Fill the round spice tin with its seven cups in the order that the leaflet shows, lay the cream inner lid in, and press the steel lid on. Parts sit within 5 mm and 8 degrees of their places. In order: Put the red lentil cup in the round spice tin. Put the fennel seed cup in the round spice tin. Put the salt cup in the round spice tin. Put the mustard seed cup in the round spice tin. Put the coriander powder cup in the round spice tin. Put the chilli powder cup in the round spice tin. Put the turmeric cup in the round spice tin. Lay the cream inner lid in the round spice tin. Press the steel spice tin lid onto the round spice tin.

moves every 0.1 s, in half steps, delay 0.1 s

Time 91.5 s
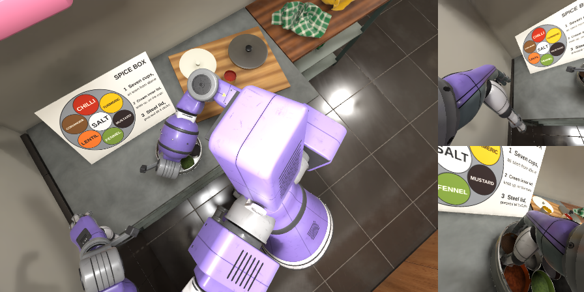C575 R456753309484599500496500600034t515513624i515580625m506544563r490543556e498672340 L429684239500600500584500446096t515512623i521394624m504394625r487393622e464673161

R502510499
R502508499
hold
hold
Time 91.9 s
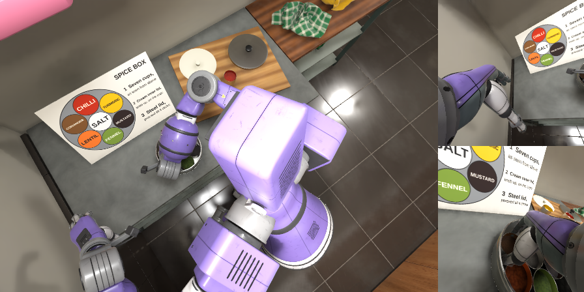C575 R456755309484599500496500600034t515513624i515580625m506544563r490543556e498673340 L429684239500600500584500446096t515512623i521394624m504394625r487393622e464673161

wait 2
R498502501
R498504499
R499504498
R499504498
Rt502511499i500490499m500501499
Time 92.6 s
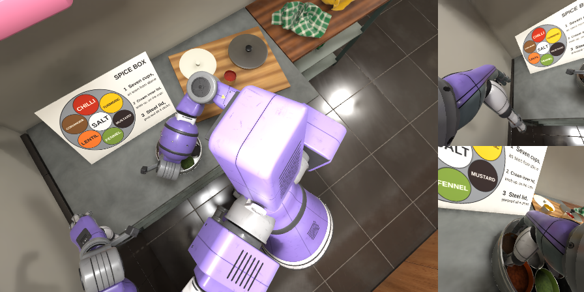C575 R456755309484599500496500600034t515513624i515580625m506544563r490543556e498674339 L429684239500600500584500446096t515512623i521394624m504394625r487393622e464673161

R500504500
R500504500
R500500500
hold
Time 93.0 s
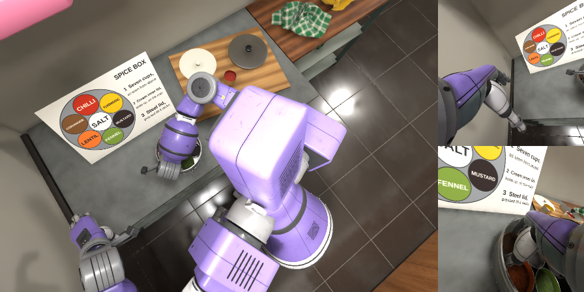C575 R456756309484599500496500600034t516513624i514580625m506545562r490543556e498674339 L429684239500600500584500446096t515512623i521394624m504394625r487393622e464673161

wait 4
Rt500510499i501491499
Rt500504500i501496500
Rt500499500i500501500
hold
Rt500498500i500502500
Rt500498500i500502500
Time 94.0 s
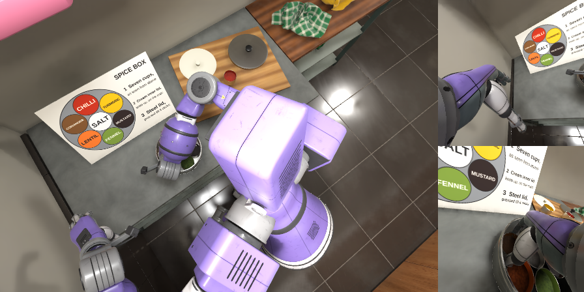C575 R456755309484599500496500600037t516511624i514582625m506545562r490543556e498674339 L429684239500600500584500446096t515512623i521394624m504394625r487393622e464673161

Rt500497500i500503500
Rm500500501r500499501
Rm500499505r500498505
Rt499500500m500498507r500497506
Rt499500500m500498507r500498507
Rm500499507r500499505
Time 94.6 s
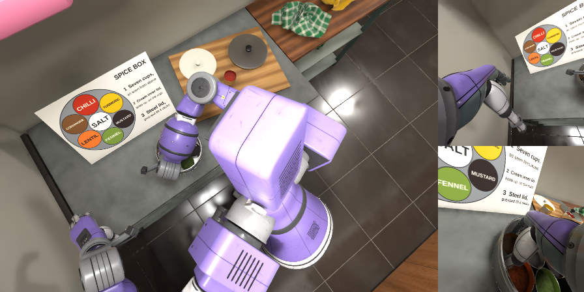C575 R456756309484599500496500600040t516509624i514584625m506544568r490541561e498674339 L429684239500600500584500446096t515512623i521394624m504394625r487393622e464673161

Ri501500500m500500505r500500504
hold
hold
R500494500
R500488500
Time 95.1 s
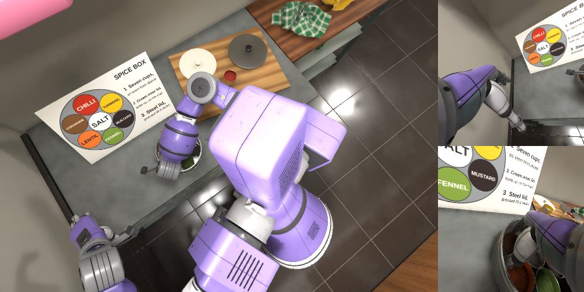C575 R456756309484599500496500600040t515509624i515584625m506543574r490540566e498674339 L429684239500600500584500446096t515512623i521394624m504394625r487393622e464673161

R500478500
R500468500
R500454500
R502446501
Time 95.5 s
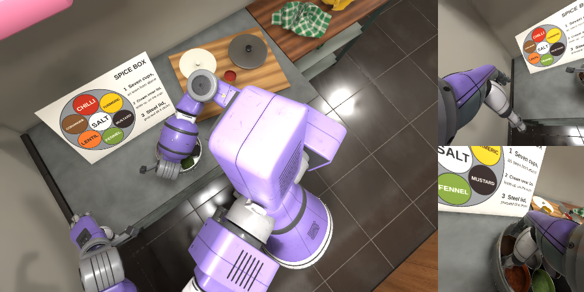C575 R456751308484599500496500600040t515509624i515584625m506543574r490540566e498671340 L429684239500600500584500446096t515512623i521394624m504394625r487393622e464673161

R510442514500498500500
R522446529501494498500
R538466548503488495500
R550486563504480493500
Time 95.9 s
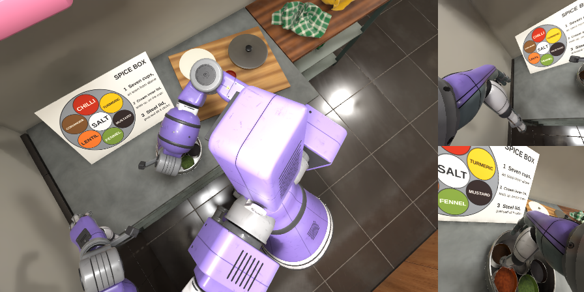C575 R458740311484599500494499600040t515509624i515584625m506543574r490540566e501663345 L429684239500600500584500446096t515512623i521394624m504394625r487393622e464673161

R554500570504478491500
R554500568504478491500
R554498570506476490500
R554498570506476492500
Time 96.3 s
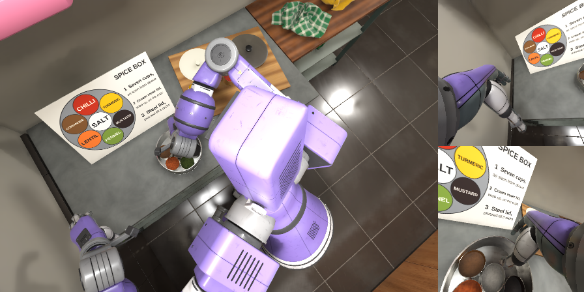C575 R469738325490599501479497598040t515509624i515584625m506543574r490540566e512658358 L429684239500600500584500445096t515512623i521394624m504394625r487393622e464673161

R555500572506476492500
R554502570504478491500e580478544
R552502571504478491500e591492546
R554500570504478493500e612520553
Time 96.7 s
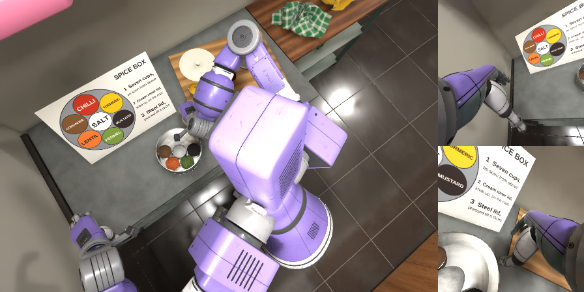C575 R482738342496600503461495592040t515509624i515584625m506543574r490540566e534653372 L429684239500600500584500445096t515512623i521394624m504394625r487393622e464673161

R556502570504478493500e632548549
R554502570504478493500e637544537
R555500572506476490500e636536521
R556502570506476490500e635536507
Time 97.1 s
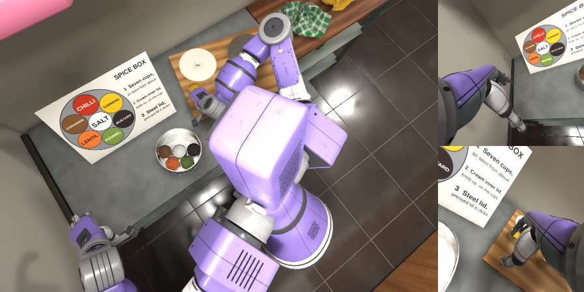C575 R492738355500600506448495585040t515509624i515584625m506543574r490540566e555660379 L429684239500600500584500445096t515512623i521394624m504394625r487393622e464673161

R556502570506476492500e633530495
R556500570504476493500e632528483
R556498570504478493500e621524473
R558502569504478493500
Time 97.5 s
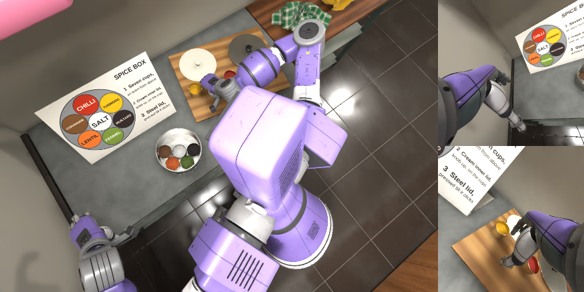C575 R504738370505599510433496574040t515509624i515584625m506543574r490540566e582666378 L429684239500600500584500446096t515512623i521394624m504394625r487393622e464673161

R556500570506476492500
R554500570506476492500
R554500568506478492500
R550500563504480493500
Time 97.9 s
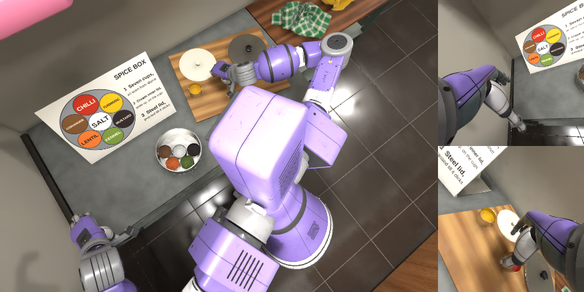C575 R516738385509599515422498562040t515509624i515584625m506543574r490540566e603671371 L429684239500600500584500445096t515512623i521394624m504394625r487393622e464673161

R544506556503486495500
R535512544
R521522525
R511530511
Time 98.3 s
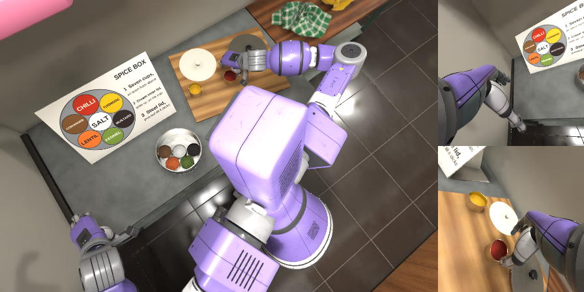C575 R525739397511598517416500554040t515509624i515584625m506543574r490540566e612673365 L429684239500600500584500446096t515512623i521394624m504394625r487393622e464673161

R503528503
R501518502
R500508500
hold
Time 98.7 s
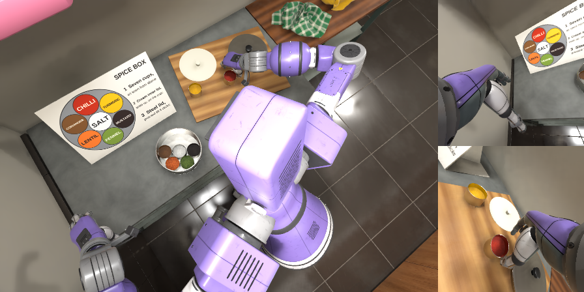C575 R526744398511598518416500554040t515509624i515584625m506543574r490540566e612672365 L429684239500600500584500446096t515512623i521394624m504394625r487393622e464673161

hold
hold
Rt500498500i500503500
R500504500t500496500i500505500
R500510500t500496500
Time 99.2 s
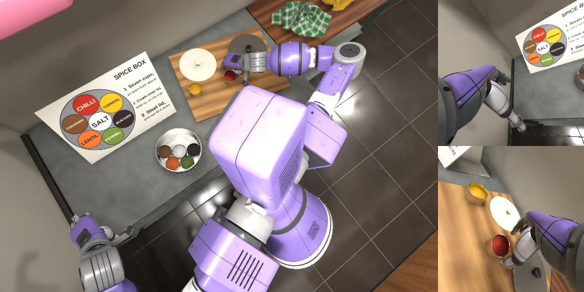C575 R526745398511598518416499554041t515508624i515586625m506543574r490540566e612672365 L429684239500600500584500446096t515512623i521394624m504394625r487393622e464673161

R498512501
R498512501
R498512501
R500512500
